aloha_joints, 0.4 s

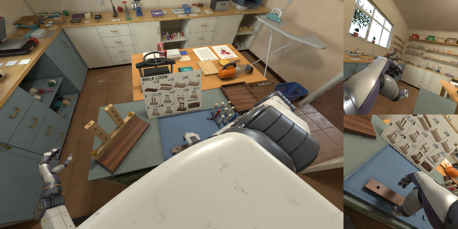R joints 7 66 -81 133 -20 -82 115, 244 -269 926, 0 1 -100, 91 -42 0, 61, tips 14 9 124, 24 85 126, 7 84 126, -10 41 66, -22 39 60. L joints -1 10 15 78 -56 35 116, 581 290 1007, 68 -67 -31, -70 -46 -55, 46, tips 15 -16 124, 20 -77 125, 4 -77 125, -13 -78 121, -28 -80 109. Torso joints 911. Base. Camera 107 -44 1611, 45 -34 -83, -61 -79 0
[-0.019, 0.167, 0.266, 1.358, -0.984, 0.620, 2.019, 0.48, 0.015, -0.016, 0.124, 0.020, -0.077, 0.125, 0.004, -0.077, 0.125, -0.013, -0.078, 0.121, -0.028, -0.080, 0.109, 0.114, 1.145, -1.421, 2.325, -0.355, -1.432, 2.010, 0.63, 0.014, 0.009, 0.124, 0.024, 0.085, 0.126, 0.007, 0.084, 0.126, -0.010, 0.041, 0.066, -0.022, 0.039, 0.060, 0.911, 0.000, 0.000, 0.000]

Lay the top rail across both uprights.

[-0.019, 0.167, 0.266, 1.358, -0.984, 0.619, 2.019, 0.48, 0.015, -0.016, 0.124, 0.020, -0.077, 0.125, 0.004, -0.078, 0.125, -0.013, -0.077, 0.121, -0.028, -0.080, 0.110, 0.114, 1.132, -1.422, 2.303, -0.359, -1.425, 2.009, 0.54, 0.015, 0.014, 0.124, 0.024, 0.080, 0.126, 0.007, 0.079, 0.126, -0.010, 0.041, 0.065, -0.021, 0.039, 0.060, 0.911, 0.000, 0.000, 0.000]
